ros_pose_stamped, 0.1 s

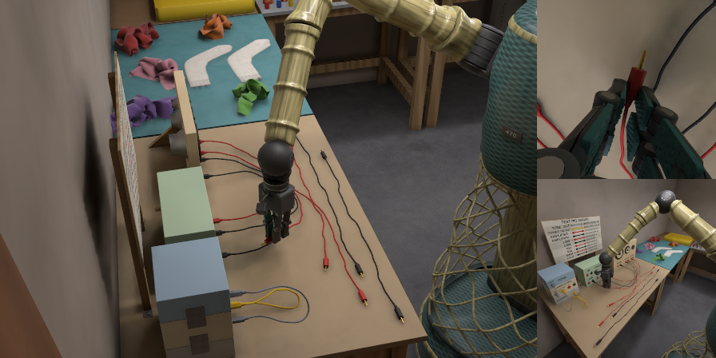R 789 -244 72, 1 0 -100, 11 -99 0, 13. Base. Camera 1555 804 1193, -47 -66 -59, -80 60 -3
pose: {position: {x: 0.7895, y: -0.2435, z: 0.0725}, orientation: {x: 0.999, y: 0.054, z: 0.006, w: 0.000}}
gripper: {position: 0.0128}
base: {forward: 0.0000, left: 0.0000, turn_left: 0.000}

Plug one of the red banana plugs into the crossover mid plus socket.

pose: {position: {x: 0.8044, y: -0.2715, z: 0.0641}, orientation: {x: 0.998, y: -0.064, z: 0.008, w: 0.005}}
gripper: {position: 0.0000}
base: {forward: 0.0001, left: 0.0000, turn_left: 0.000}
